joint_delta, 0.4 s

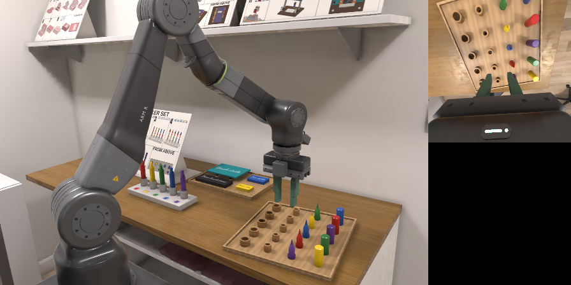R joints 19 36 88 1 56 -20, 497 -218 131, 0 1 -100, 0 -100 -1, 34. Torso joints 480. Base. Camera -268 -615 529, 74 61 -27, 63 -78 -4

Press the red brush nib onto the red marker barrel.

R545556488496454457500 B500500500
